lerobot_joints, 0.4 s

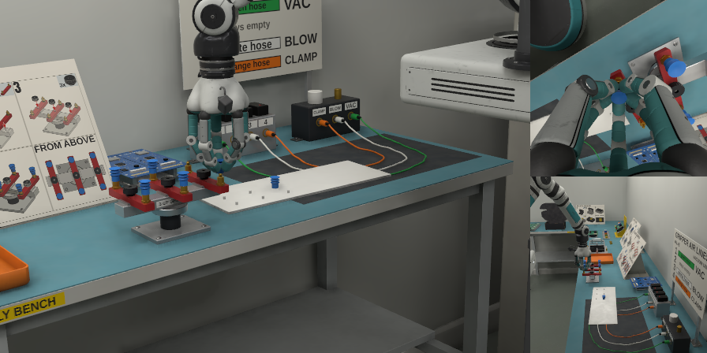R joints -45 37 106 2 36 40, 426 375 1003, 0 2 -100, 100 6 0, 12, tips 0 -14 147, 14 -5 146, 9 12 146, -8 11 147, -13 -4 147. Torso joints 833. Camera -722 1301 1399, 71 -64 -28, -67 -74 -3
{"j1.pos": -45.1, "j2.pos": 37.4, "j3.pos": 106.0, "j4.pos": 1.9, "j5.pos": 35.8, "j6.pos": 40.2, "grip.pos": 8, "thumb_x.pos": 0.0, "thumb_y.pos": -14.1, "thumb_z.pos": 146.5, "index_x.pos": 14.1, "index_y.pos": -4.8, "index_z.pos": 146.2, "middle_x.pos": 8.7, "middle_y.pos": 11.6, "middle_z.pos": 146.1, "ring_x.pos": -8.2, "ring_y.pos": 11.4, "ring_z.pos": 146.6, "little_x.pos": -13.0, "little_y.pos": -4.1, "little_z.pos": 146.5, "t1.pos": 833.2}

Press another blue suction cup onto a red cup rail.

{"j1.pos": -45.2, "j2.pos": 39.0, "j3.pos": 105.8, "j4.pos": 2.0, "j5.pos": 34.4, "j6.pos": 40.1, "grip.pos": 0, "thumb_x.pos": 0.0, "thumb_y.pos": -3.6, "thumb_z.pos": 141.0, "index_x.pos": -0.9, "index_y.pos": -1.5, "index_z.pos": 137.1, "middle_x.pos": -0.4, "middle_y.pos": 0.6, "middle_z.pos": 138.9, "ring_x.pos": 0.9, "ring_y.pos": -1.6, "ring_z.pos": 137.5, "little_x.pos": 0.4, "little_y.pos": 1.1, "little_z.pos": 138.4, "t1.pos": 833.1}
